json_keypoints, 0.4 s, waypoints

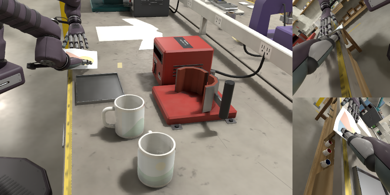R 374 297 843, 5 24 -97, -49 85 19, 32, tips 61 118 82, 27 159 110, 4 171 116, -18 161 111, -42 136 96. L 147 533 845, 22 -15 -96, -69 67 -26, 31, tips 61 -118 83, 27 -159 110, 4 -170 116, -18 -161 111, -41 -136 96. Camera 1119 -381 1366, -45 74 -50, 84 54 3
{"right": {"points": [368.4, 268.1, 959.6, 386.7, 275.4, 838.5, 361.5, 319.5, 848.4], "thumb": [61.5, 118.2, 82.5], "index": [27.2, 159.3, 109.8], "middle": [4.2, 170.7, 116.1], "ring": [-18.2, 161.3, 111.2], "little": [-41.6, 136.3, 96.0]}, "left": {"points": [121.4, 551.4, 961.2, 129.5, 550.7, 838.7, 165.2, 516.2, 852.1], "thumb": [61.0, -118.1, 83.0], "index": [27.0, -159.0, 110.1], "middle": [3.8, -170.0, 116.4], "ring": [-18.2, -161.3, 111.1], "little": [-41.4, -135.9, 96.1]}}

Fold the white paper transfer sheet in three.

{"right": {"points": [367.6, 269.5, 957.5, 386.2, 275.9, 836.7, 362.4, 317.3, 844.9], "thumb": [61.3, 118.1, 82.9], "index": [27.2, 158.8, 110.3], "middle": [5.4, 164.3, 122.2], "ring": [-18.4, 161.2, 111.1], "little": [-41.4, 136.4, 95.6]}, "left": {"points": [129.2, 562.2, 961.4, 136.2, 560.9, 838.8, 170.8, 524.4, 852.2], "index": [26.9, -159.1, 110.0], "middle": [3.8, -169.9, 116.5], "ring": [-18.4, -161.2, 111.1], "little": [-41.5, -136.8, 95.2]}}
